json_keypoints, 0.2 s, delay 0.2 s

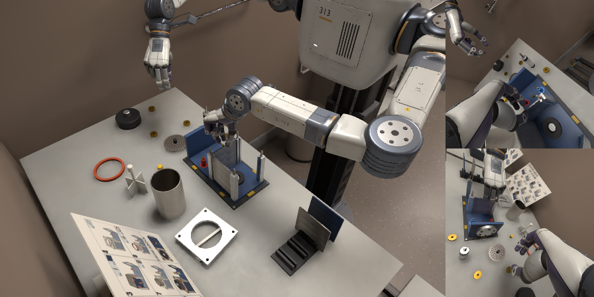R 459 -379 1098, 0 0 -100, 75 66 0, 28, tips 15 25 124, 23 69 125, 6 68 125, -10 41 66, -21 39 59. L 465 -100 1030, 13 10 -99, 9 99 11, 12, tips 16 -33 124, 22 -60 125, 4 -60 123, -10 -40 66, -21 -39 59. Base. Camera 907 404 1678, -46 -53 -71, -73 68 -3
{"right": {"points": [458.6, -378.5, 1218.1, 440.6, -394.5, 1098.1, 476.6, -362.5, 1098.0], "thumb": [14.8, 25.4, 123.9], "index": [23.3, 68.8, 125.4], "middle": [6.2, 68.2, 125.4], "ring": [-10.0, 40.6, 66.0], "little": [-21.0, 38.7, 59.4]}, "left": {"points": [450.0, -112.2, 1148.1, 466.6, -84.5, 1031.4, 463.7, -116.0, 1027.8], "thumb": [15.7, -33.0, 123.9], "index": [22.5, -59.9, 124.7], "middle": [4.1, -59.7, 122.9], "ring": [-9.9, -40.0, 65.9], "little": [-21.0, -39.4, 59.3]}, "base": [0.0, 0.0, 0.000]}

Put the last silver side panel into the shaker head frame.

{"right": {"points": [458.8, -378.5, 1218.1, 440.6, -394.6, 1098.1, 476.8, -362.4, 1098.1], "thumb": [14.7, 25.5, 123.9], "index": [23.3, 68.8, 125.3], "middle": [5.6, 69.1, 125.3], "ring": [-10.0, 40.4, 65.7], "little": [-20.7, 38.7, 59.4]}, "left": {"points": [450.3, -108.3, 1153.4, 466.6, -77.3, 1037.1, 463.8, -114.8, 1032.9], "thumb": [14.9, -30.5, 124.0], "index": [23.7, -63.3, 125.1], "middle": [6.1, -62.7, 124.9], "ring": [-9.9, -40.0, 65.6], "little": [-20.7, -39.4, 59.3]}}
